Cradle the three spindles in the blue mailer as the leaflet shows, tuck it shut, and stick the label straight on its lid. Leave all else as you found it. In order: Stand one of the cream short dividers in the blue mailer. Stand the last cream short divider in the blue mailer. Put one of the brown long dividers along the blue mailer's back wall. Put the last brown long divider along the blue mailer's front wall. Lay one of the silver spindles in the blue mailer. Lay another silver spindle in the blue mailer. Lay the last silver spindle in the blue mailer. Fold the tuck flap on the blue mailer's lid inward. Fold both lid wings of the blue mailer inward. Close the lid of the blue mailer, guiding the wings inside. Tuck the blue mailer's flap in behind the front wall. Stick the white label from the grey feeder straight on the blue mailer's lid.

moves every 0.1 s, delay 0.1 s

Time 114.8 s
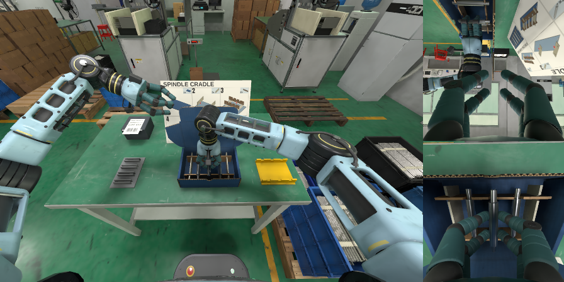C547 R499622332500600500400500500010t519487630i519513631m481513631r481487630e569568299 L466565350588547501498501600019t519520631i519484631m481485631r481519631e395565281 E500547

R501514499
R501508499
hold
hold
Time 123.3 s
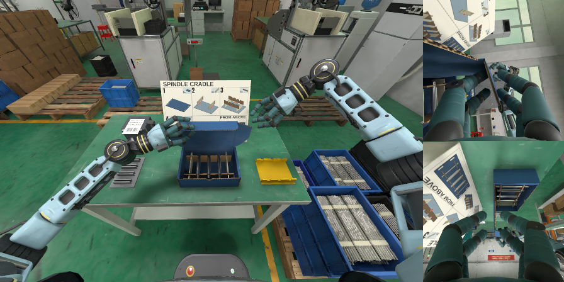C547 R543581352429570499501500400021t519481631i519519631m481519631r481481631e607563283 L482581341588493547500401485011t519514631i519486631m481487631r481513631e394597251 E500547

L499509500522499500500i500508497
L499508501521500500500
L499507501518500500500r500489495
L499505500514500500500
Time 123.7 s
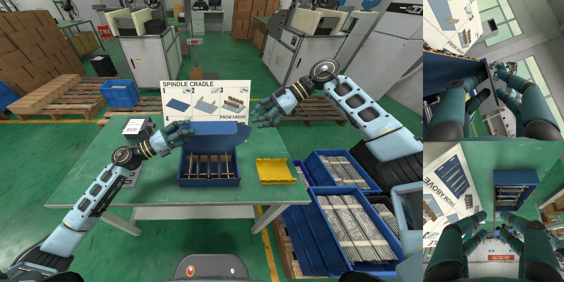C547 R543581352429570499501500400021t519481631i519519631m481519631r481481631e606563283 L481583341588481544500408460011t519514631i519486631m481487631r481511630e405608247 E500547

Lr500490495
L499501499r500491496
hold
Lr500492496
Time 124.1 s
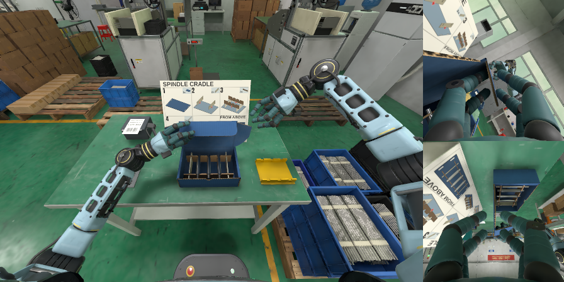C547 R543581352429570499501500400021t519481631i519519631m481519631r481481631e607563283 L482584341587477543500412452011t519514631i519487631m481487631r481511630e410611246 E500547

Lr500492497
Lr500493497
L499498499496500500500
L499497499491500500500r500493497
L499495499485500500500i500506498r500494498
L499494498481500500500
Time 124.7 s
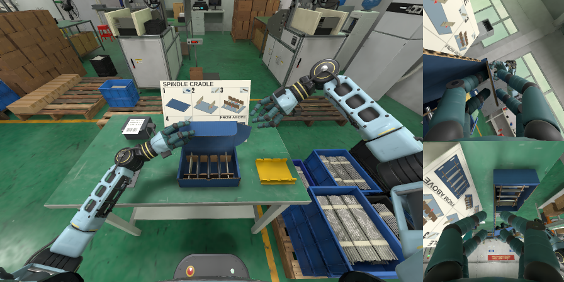C547 R543581352429570499501500400021t519481631i519519631m481519631r481481631e607563283 L482584341587479544500410456010t519514631i519487631m481487631r481511630e408610246 E500547

L499493498479500500500r500495498
L499493498478500500500r500495498
L499493499477500500500i500505498r500496498
L499493499477500500500i500504498
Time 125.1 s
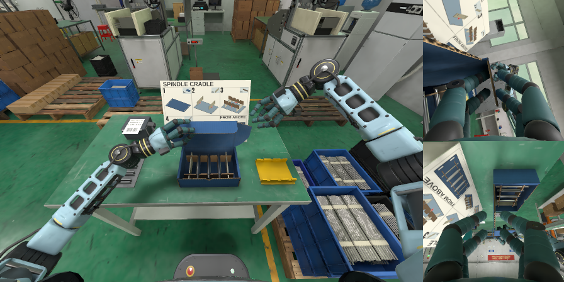C547 R543581352429570499501500400021t519481631i519519631m481519631r481481631e607563283 L482582341587490548500402479009t519514631i519488631m481487631r481511630e398602249 E500547

L498492499477500500500
L497492498477500500500i500503499r500497499
L496492498477500500500i500502499
L494491498477500500500r500498500
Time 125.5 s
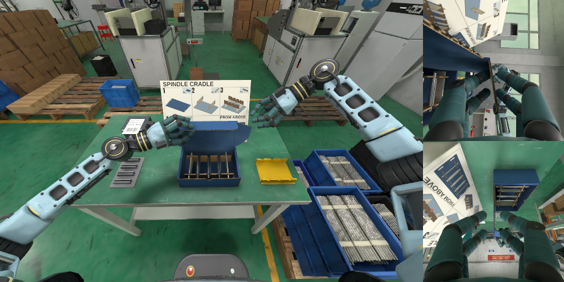C547 R543581352429570499501500400021t519481631i519519631m481519631r481481631e607563283 L481580341587503549499400508008t519514631i519489630m481487631r481511630e388589254 E500547

L490490497477501500500i500501500
L486489495477501500500r500499500
L480487492477501500500i500501500
L475486491477500500500i500501500r500501500
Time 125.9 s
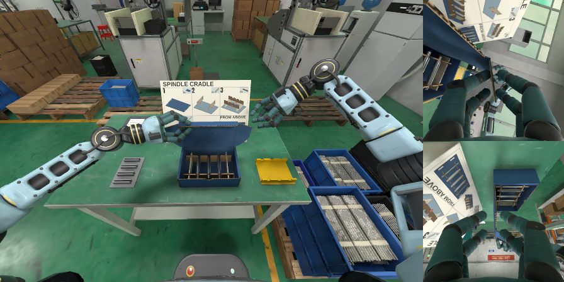C547 R543581352429570499501500400021t519481631i519519631m481519631r481481631e607563283 L479577340588516545499407536009t519514631i519488630m481487631r481511630e383577256 E500547

L470486492477499501500i500499500r500502500
L469489494477499502500i500498500
L474495500478498504500i500498501r500502501
L481501506478498505500i500498501
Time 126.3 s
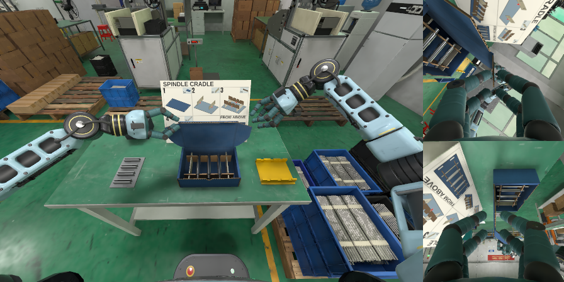C547 R543581352429570499501500400021t519481631i519519631m481519631r481481631e607563283 L469573338587529540499420560009t519514631i519488630m481487631r481512630e379568253 E500547

L486505510478497506500
L489506511478497507500
L489506511478497507500
L490505510478497507500
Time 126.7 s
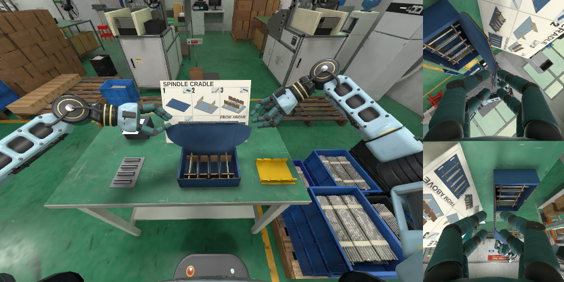C547 R543581352429570499501500400021t519481631i519519631m481519631r481481631e607563283 L463575340583545532501440580011t519514631i519487631m481487631r481514631e380567258 E500547

L490506510478497507500
L490506511478496507500
L490506511478496507500
L490506511478496506500
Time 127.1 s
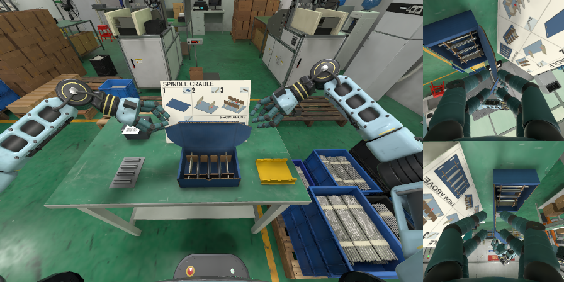C547 R543581352429570499501500400021t519481631i519519631m481519631r481481631e607563283 L459577344578558521502463593011t519514631i519487631m481487631r481514631e384567266 E500547

L491505510479497506500
L491505510480497506500
L493505508484498505500
L494503506488498504500
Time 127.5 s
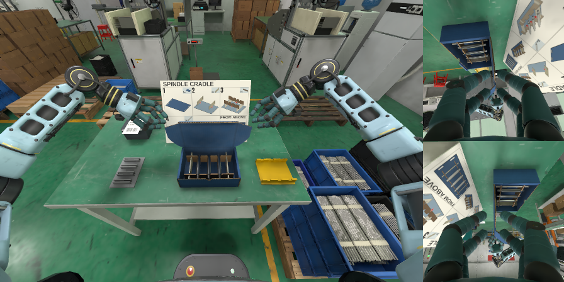C547 R543581352429570499501500400021t519481631i519519631m481519631r481481631e607563283 L455580348573568507500489599011t519514631i519487631m481487631r481514631e390565275 E500547

L497501503493499503500
L498500500497499502500
L500500499
hold
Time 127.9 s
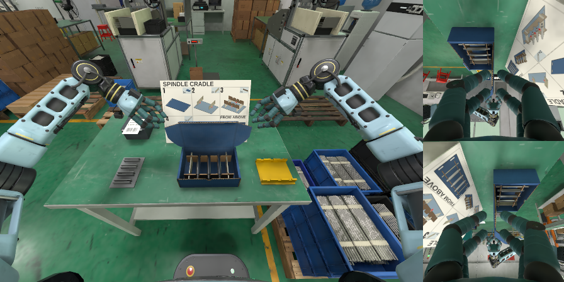C547 R543581352429570499501500400021t519481631i519519631m481519631r481481631e607563283 L454580350571571500499501600011t519514631i519487631m481487631r481514631e393564279 E500547

hold
R494506498t500504500i500495500m500495500r500504500 L506506499m500499500
R487512498 L513512499
R481519497t500504500e496506502 L519519499
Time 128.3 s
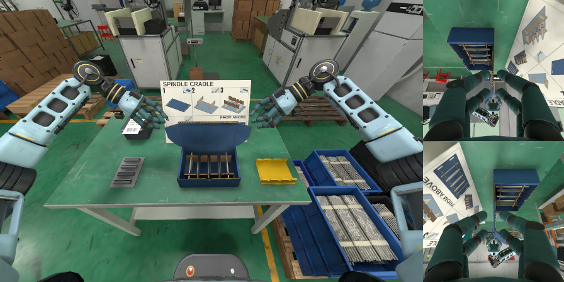C547 R542582352429570499501500400017t519483631i519517631m481517631r481483631e607563283 L455582350570571501498501600011t519514631i519487631m481487631r481514631e393564279 E500547

R479521498i500497499m500496499r500502500e495505503 L521521499
R480520498t500506498i500491496m500490496r500509497e495506502 L519519499
R484515498t500500501i500500501m500501500r500501500 L515515498
R490509499t500499501i500502501m500503501r500499501 L509509499
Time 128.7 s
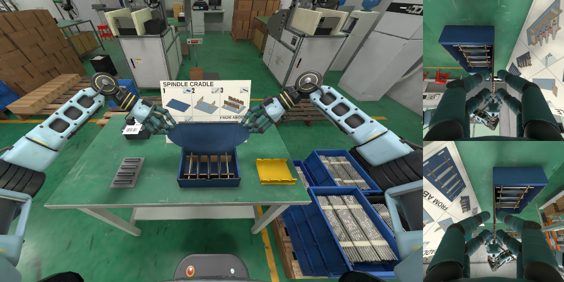C547 R535589351429570499501499400005t519488630i519510629m481510629r481489629e606566283 L461589350570571501498501600011t519514631i519487631m481486631r481514631e395567280 E500547

L504504499
Rm500502501 L501500499
hold
R500499498
hold
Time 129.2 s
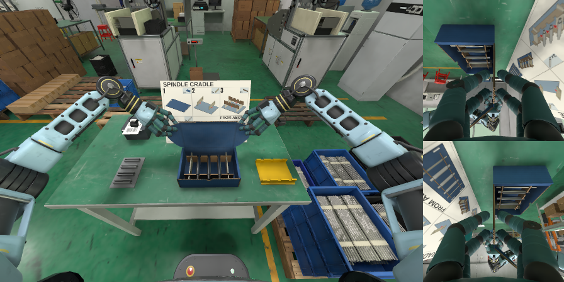C547 R533591352429570499501500400011t519486631i519514631m481514631r481486631e605567284 L463591350570571501498501600011t519514631i519487631m481486631r481514631e396568280 E500547

R500499498500501500500t500501500i500499500m500499500r500501500 L500499499501499500500t500499500i500501500m500501500r500499500
R500499498500505500500t500504498i500495498m500494498r500505498 L500500498501495500500t500496499i500506498m500505499r500494498
R500500497500509500500t500503500i500497500m500497500r500503500 L500500496500491500500t500497500i500503500m500503500r500497500
R501500495500515500500t500504499i500495498m500495498r500505498 L500499495500485500500t500496499i500506498m500505499r500494498
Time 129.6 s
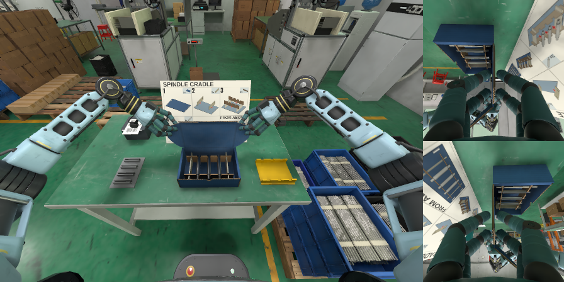C547 R533591351429570502496499400005t519489630i519511630m481511630r481489630e606567282 L463591349570571505493500600004t519511631i519490631m481489630r481510631e394569278 E500547

R500499494500519500500t500506497i500490496m500490496r500510496 L501499494500481500500t499500500i500499500m500499500r500501500
R500499493500522500500t500501500i500498500m500498500r500502500 L501499493500479500500m500500501r500501500
R500499493500522500500t500504498i500495498m500493497r500505498 L501500492500478499500i500498501r500502501
R499499492500522500500t500508497i500491496m500487494r500509496 L502499491500477499500t500499500
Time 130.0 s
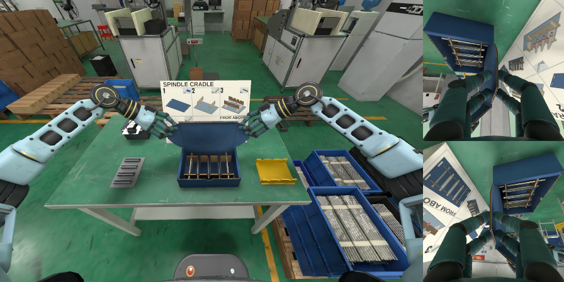C547 R533591350431571518475500403001t519490630i519507629m481510630r481493629e611567278 L463591348568571519473500596005t518512631i519490630m481489631r481510630e390568274 E500547

R498499491500522500500t500510495i500490495m500486493 L503499491500477500500
R498498491500523501500t500509496i500492496m500486494 L503499491500478500500
R497498491500523501500i500493497m500487494r500507497 L504500491499478500500t500497499
R496499491500523501500 L504500492499478500500t500496499m500501499
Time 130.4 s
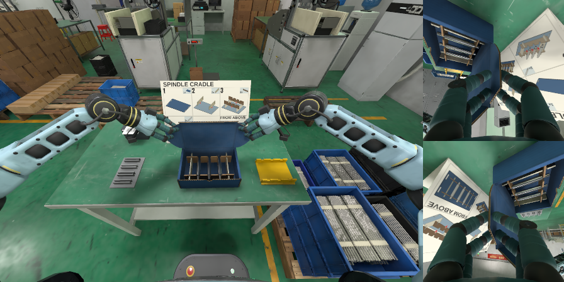C547 R533591348439571536450500414000t519490630i519505628m481509630r481494629e616565272 L464591346560571537447500585007t518513632i519489631m481489632r481511631e385566267 E500547

R495499492500523500500 L505499492500477500500
R495499492500523500500 L506500493500477499500t501495498
R494499493500523500500 L507500493500477499500t501494498
R494499494500523500500t500508497i500494497m500488495 L507500494500477499500m500502499
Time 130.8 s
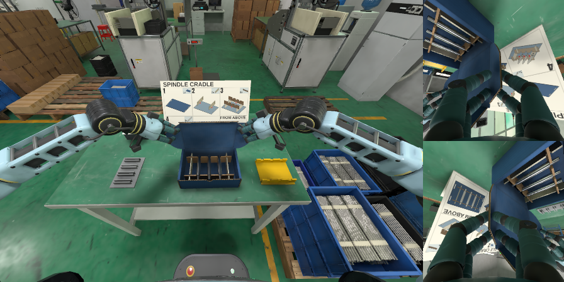C547 R532591347451570551428500431000t519490630i519505628m481509630r481494629e618564270 L465591344547571552426500567007t519513632i519489631m481488631r481511631e383565265 E500547

R493499494500523501500 L507499494500477500500
R493499495500523501500m500489495 L507499495500477500500t500495498
R492499495500523500500t500507497i500495498m500490496r500507497 L508500495500477500500m500503499e514505520
R492499496500523500500i500496498m500491496r500506497e481504522 L508500495500477500500
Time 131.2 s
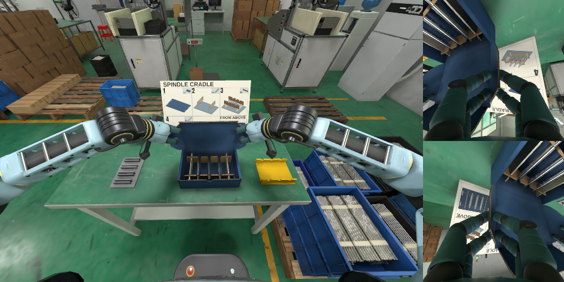C547 R530591345466570563412500453000t519490630i519505628m481509630r481494629e615565273 L467591343532571563410500545005t519511631i519489631m481488631r481511631e385567268 E500547

R492499496500523500500t500506497e477505524 L508499496500477500500
R492500496500524500500t500506498i500497499m500492497r500506497e475504525 L508499497500477500500t499496499
R492500497500524500500 L509499497500477500500
R492499497500523500500t500507497i500495498m500491496r500507496 L509499498500477500500
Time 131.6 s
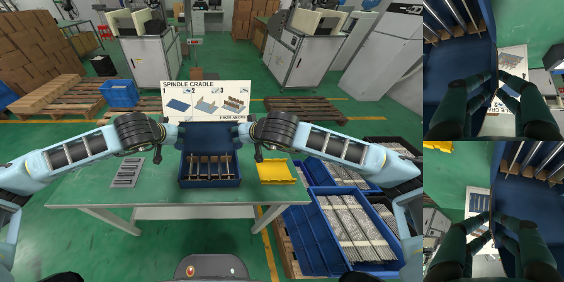C547 R528591344488570570401500483000t519490630i519506629m481508630r481493629e606567283 L470591342511571570401501515004t519510631i519489631m481489631r481511631e394569278 E500547

R492499498500521500500r500507497 L508499498500479500500
R493500498500517500500t500505498i500496499m500493497r500506498 L506499499500482500500t500497499m500503500
R495500498500513499500 L505499498500487501500
R497499498500508499500i500497498m500494497r500506497 L503499498500492501500
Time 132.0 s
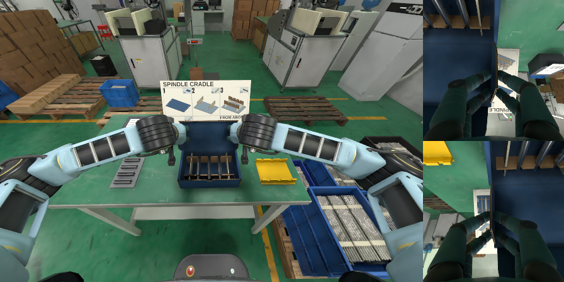C547 R526591344502570571400499503000t519491630i519506629m481508630r481493629e599568288 L472591341497571571400501495004t518510631i519489631m481489631r481511631e401571284 E500547

Rt500504498i500497498r500505497 Lt500498499
Rt500503499i500498499m500496498r500504498
hold
Rt500506498i500495498m500492497r500507497 Lm500502499
R500500498500499500500t500505498i500496498m500494497r500506497 Lt500502499i500496500m500497499r500504500
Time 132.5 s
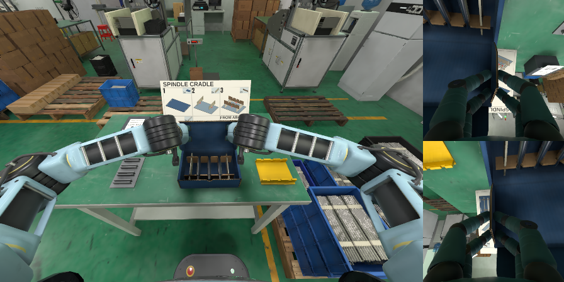C547 R526591344506570571400500508000t519490630i519506629m481508630r481493629e596569290 L472591341493571571401500490004t518510631i519489631m481490632r481511631e404571286 E500547

R501500499500495500500t500501499i500499499m500498499r500502499 L498500500500504500500t500503499
R503500499500490500500t500499500i500501500m500501500r500499500 L497500500500510500500t500503499i500496500m500496499
R506500500500485500500t500496500i500504500m500504500r500497500 L494500500500516500500t500502499m500497500r500502500
R507500500500481500500r500497500 L493499500500520500500
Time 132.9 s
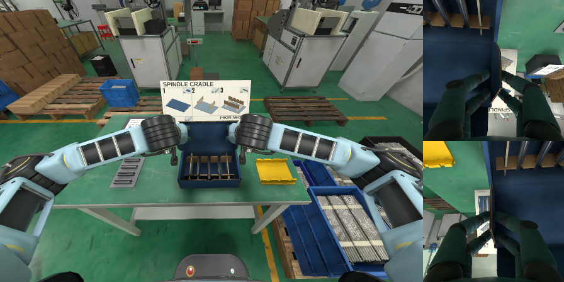C547 R526591344502570571400500503001t519489630i519506629m481509630r481492630e598569289 L472591341496571571400500494012t518515631i519486631m481487631r481514631e402571285 E500547

R508499500500478500500 L492499500500522500500
R508498500500477500500 L492498499500523499500t500499500
R508497500500477501500t500501500 L492497499500523499500
R509497500500477501500e524489476 L491496499500523500500t500498500
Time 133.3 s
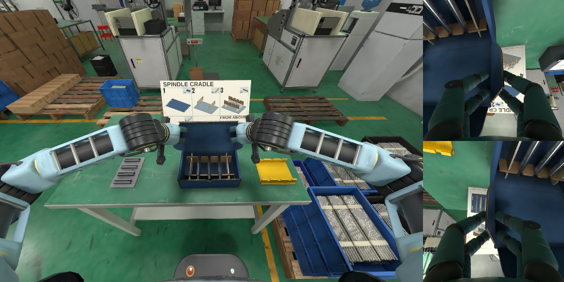C547 R528591344485570569402500478008t519486631i519510629m481512630r481489630e607568281 L470591342514571569402500520015t518516630i519485631m481485631r481515631e393569277 E500547

R509495499500477500500 L491494498500523500500
R511493498500476500500t500502499 L489493497500523500500t500499500
R512490496500476500500t500501500 L488491496500523500500t500500501
R514488495500476500500 L486489495500524500500
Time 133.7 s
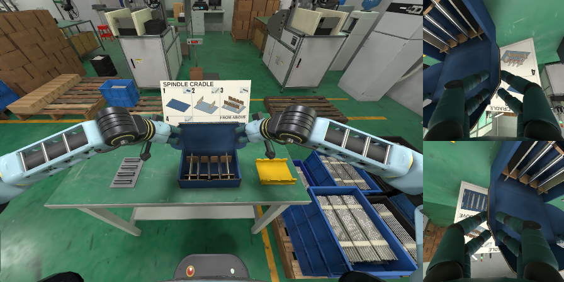C547 R531589344466570562412500452007t519487630i519510629m481512630r481489630e616564273 L467589341533571562411500546013t518515630i519485631m481485631r481515631e385566268 E500547

R515486496500477500500 L485487495500524500500
R517486497500477500500t500499500i500502501m500501500r500499500 L484486496500523499500
R517488499500477501500i500503502m500502501r500497501 L483487498500523499500
R517491501499477502500t500498500i500504502m500502501 L484491500499523499500
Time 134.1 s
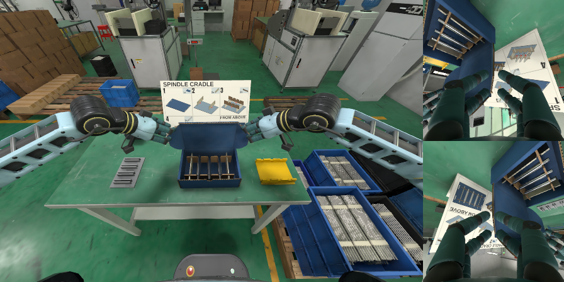C547 R536585342448571548432500427008t519487631i519511629m481513630r481488630e621560265 L461584340551571549430500572014t518515631i519485631m481485631r481515631e380561260 E500547

R515498505499476503500m500502501 L485498505499524498500
R514504509498476503500i500502501r500498501 L486505509498524497500
R513510513498477504500 L486510513498523496500
R512512515498477504500i500501500 L487513514498523496500
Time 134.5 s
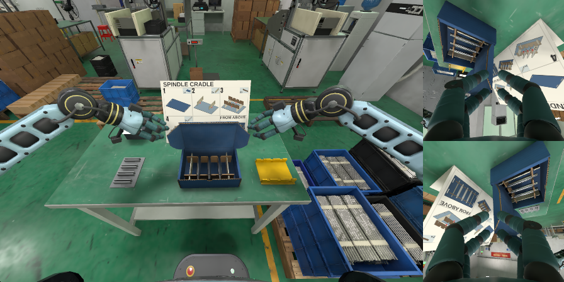C547 R540584344436570532452497412012t519485631i519514631m481514631r481486631e621561266 L457584341563570533451503587014t518515631i519485631m481485631r481515631e381562261 E500547

R512514515498477504500i500501500 L487515515498523496500
R512515515498477504500 L487515515498523496500
R511515514497478504500 L488514514498521496500
R511514514498480503500 L489513513498520496500
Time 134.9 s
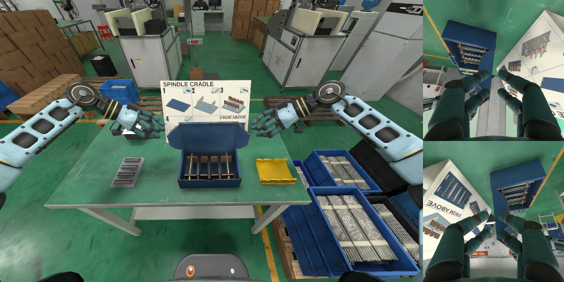C547 R544588348426566511479492402013t519485631i519515631m481515631r481485631e615565273 L452588346573567512477508597014t518515631i519485631m481485631r481515631e386567269 E500547

R508511511498484502500 L492511510498517497500
R506508507499488502500 L494508507499513498500
R503504503500493501500 L497504503
R502502500500497500500 L499501501500503500500
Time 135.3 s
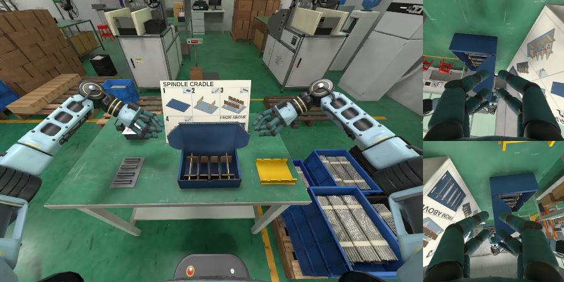C547 R548593352423563492501489401014t519485631i519515631m481515631r481485631e607567282 L448593350577564494499511599014t518515631i519485631m481485631r481515631e394569278 E500547

hold
hold
R500499499
R499501499t500493500i500507500m500507500r500493500 L501501499t500506500i500494500m500494500r500506500
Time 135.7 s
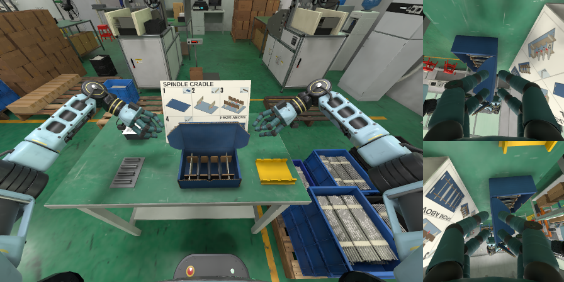C547 R548593353423563490504489401014t519485631i519515631m481515631r481485631e605567283 L448593351577563491502511599014t518515631i519485631m481485631r481515631e395569280 E500547

R495510498500499500500t500490500i500510500m500510500r500490500 L505510498t500510500i500490500m500490500r500510500
R491522497m500509500 L509522496
R487533497500498500500 L514533495
R485537496501498500500 L517536494500501501500
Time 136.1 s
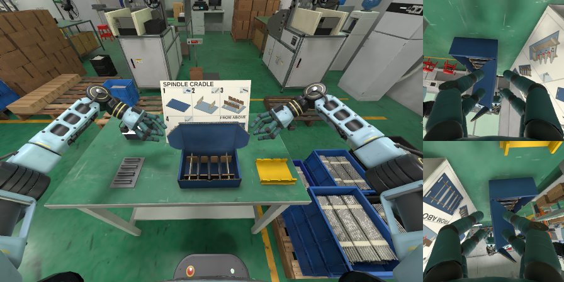C547 R545600352423563489505489401032t519475631i519524631m481524631r481476631e604570283 L451599350577563491502511599032t518525631i519476631m481476631r481524631e396571279 E500547

R484527494501496501500 L518527493500503500500
R484512493500494501500 L518513493500506500500
R483499493500492501500 L518499493501507499500
R483491494500492500500 L517491494500508499500
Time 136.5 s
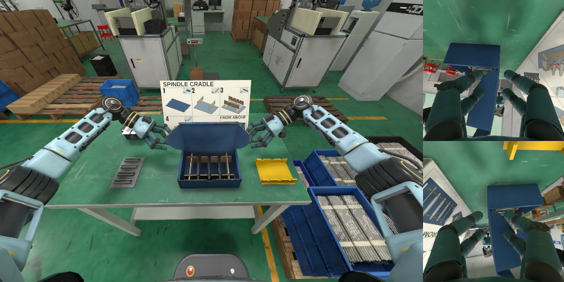C547 R540606350423562485511489401033t519475631i519525631m481525631r481475631e602573284 L456606348576564488507511599034t518525631i519475631m481475631r481525631e397574279 E500547

R484486495500492501500 L516485496500508499500
R485482497500492501500 L515481499500508499500
R486479499500492501500 L515479500500508499500m500499501
R486478499500492501500m500501500 L514478501500508499500
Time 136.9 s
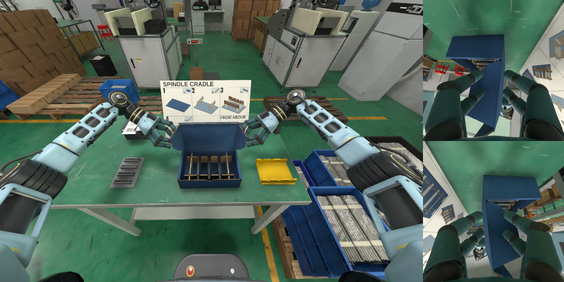C547 R535602349425562477521489403033t519475631i519525631m481524631r481475631e598571287 L462601347575563481516511598034t518525631i519475631m481476631r481525631e401573283 E500547

R486478500500492501500 L514479501500508499500m500498501
R487480500500492501500 L514481501500508499500
R488484500501492501500 L513484500500508499500
R489488500501493501500m500501501 L511487500500507500500
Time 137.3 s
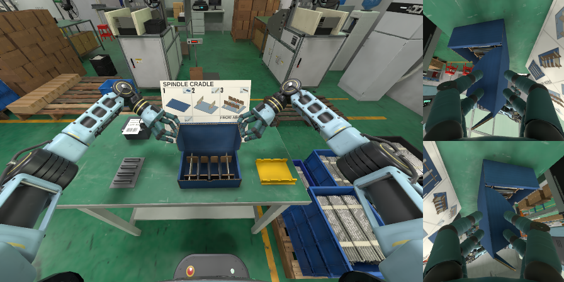C547 R531594349427561470530489405033t519475631i519525631m481525631r481475631e593568292 L466595348574562473526511596034t518525631i519475631m481475631r481525631e406570288 E500547

R492493499500495500500 L507492499500505500500
R496496499500498500500 L504496499
Rm500499500
R499499498
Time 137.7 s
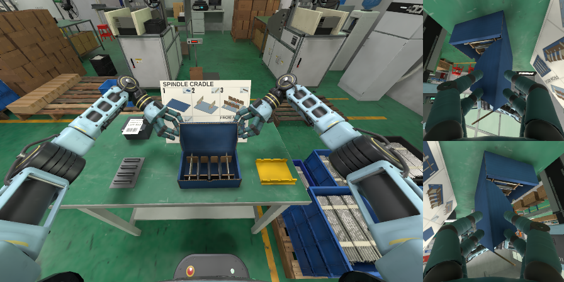C547 R528592350428561466536490407033t519475631i519525631m481527632r481475631e588566294 L468592348572562468532511594034t518525631i519475631m481474632r481525631e411568291 E500547

Rm500498500 Lm500501499
R499500497 L501499498501499500500
R500502491504500500500 L501501491504499500500m500502499
R500504483507501500500m500498499 L501503484508500500500
R500506478510501500500 L501506478510500500500
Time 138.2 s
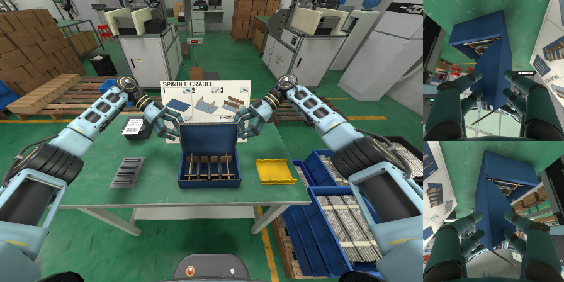C547 R528593348428561467536492407033t519475631i519525631m481526632r481475631e589566294 L469592347572562470532508594034t518525631i519475631m481474631r481525631e410568290 E500547

R500507477512501500500 L501508477512500500500m500502500
R500509480512500501500m500499500 L501510479512500500500e476506479
R500511482512500501500 L500511482512500500500e479505480
R500512483512499501500 L500512484512500500500m500501501e481503481
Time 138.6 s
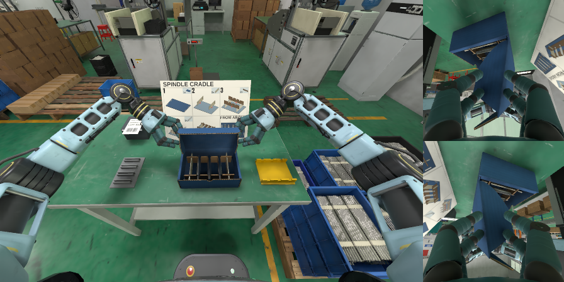C547 R528595342428565477535505406033t519475631i519525631m481525631r481475631e600570287 L469596340572566480532495595034t518525631i519475631m481475631r481526631e400572283 E500547

R500513484512500500500 L501513485512500500500
R501513486512500500500 L501513485512500500500
R501513487512500500500 L501513486512500500500r500498500
R501514488512500500500 L500514488512500500500
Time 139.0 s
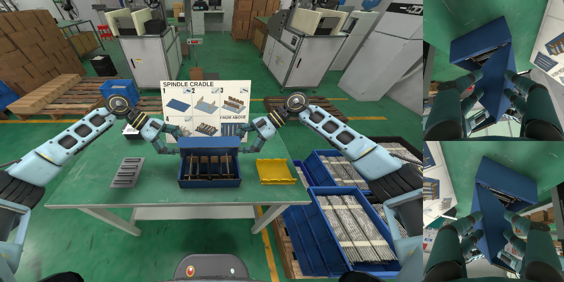C547 R528600337428568487535519408034t519475631i519525631m481525631r481474631e607572280 L469600336572569490532481593034t518525631i519475631m481475631r481526631e393573276 E500547

R500515489512500500500r500502500 L500515489512501500500
R500520490510500500500 L500520490510501500500
R500524490508500500500 L500524491508500500500m500502499r500497499
R500527493m500498500 L499527493
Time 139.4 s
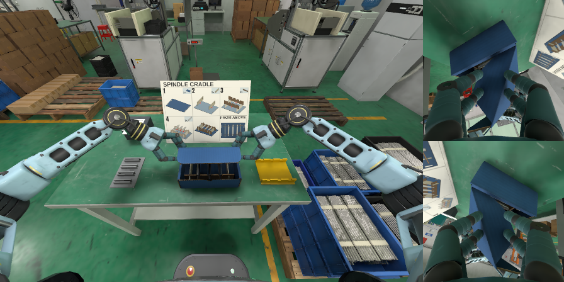C547 R528606334428569496535532412034t519475631i519525631m481526631r481474631e612574274 L469606332572569499532468589034t518525631i519475631m481474632r481526631e389574270 E500547

R500525496502500500500 L499525496m500503499
R501517498m500497500r500503499 L499517498r500497500
R500509499 L500509500r500497500
hold
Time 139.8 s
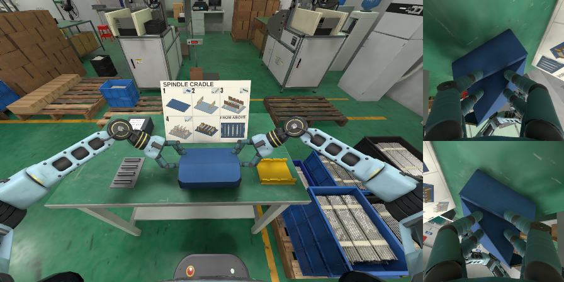C547 R529614332427569498535535413033t519475631i519525631m481526632r481474631e613576271 L468614331572569501532465588034t518525631i519475631m481474631r481525631e387576267 E500547

Rm500496499
Lm500504499
R501498500m500495499 L500498499
R506488500r500503500 L495489498
R513476500499500500500 L489478499
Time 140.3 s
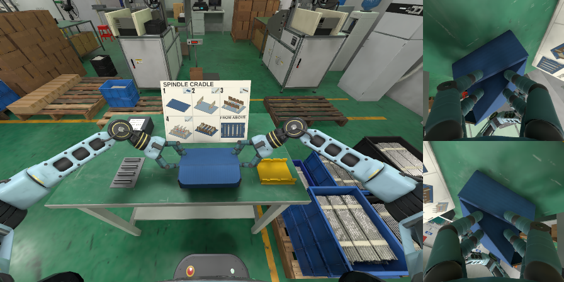C547 R529614332428569498535535413033t519475631i519525631m481526631r481475631e613576271 L468614331572569501532465588034t518525631i519475631m481475631r481525631e388576267 E500547

R520462503496500500500 L481465502497500500500
R524454507492500499500m500499500r500500501 L477456508493500501500m500499501
R520449505489502495500m500502500r500498500 L478456518490497503500m500498501r500499500
R512450500488504490500m500503500r500498500 L485462528489494507500r500501500
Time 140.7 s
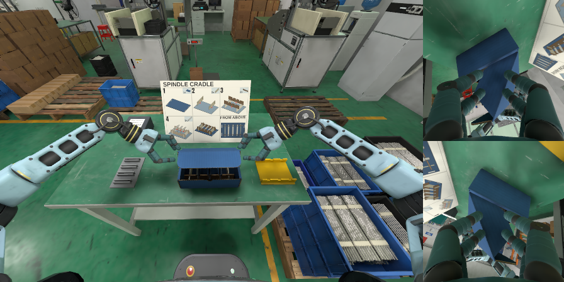C547 R535603334428569496535531412034t519475631i519525631m481522631r481477631e615572271 L463604332572570499532469589034t518525631i519475631m481477630r481523631e386572266 E500547

R501454490490506485500 L497475535491491511500r500502500
R492459483492507482500e493474517 L508485537493489514500m500499500
R486464479493508480500 L518494537495488516500
R483467480493508480500 L525499535495487517500
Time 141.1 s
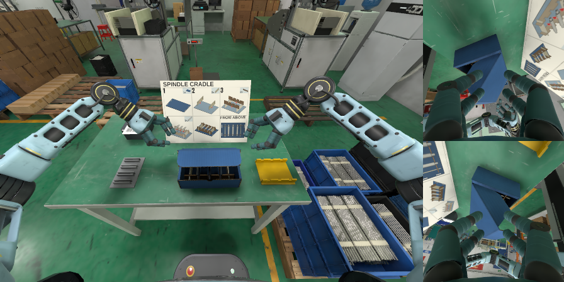C547 R537587331438578491533514407034t519475631i519525631m481525631r481475631e613564276 L460594343564577496526483595034t518525631i519475631m481476631r481525631e393568277 E500547

R478472483493508480500 L535507530496487518500
R473477486493508480500 L543515525496487517500
R465485490493508480500 L550522518497488516500
R458492494493507480500 L553525513497489515500
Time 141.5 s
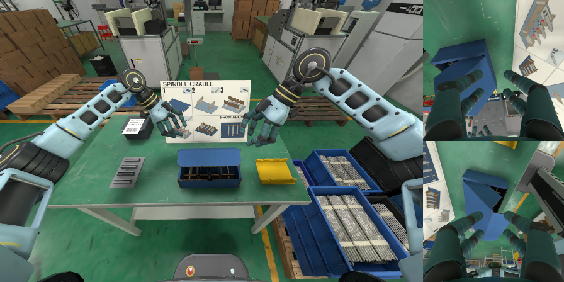C547 R530577326458590489524499403034t519475631i519525631m481525631r481475631e606556284 L470596354548588499515493599034t518525631i519475631m481475631r481525631e407564290 E500547

R450498498493507480500e442475534 L553526509498490514500
R446502501494507480500e436469529 L550525508498490513500
R446505502494508481500e433465522 L541521506499492510500
R449506502495508482500e433467514 L531515504500494508500
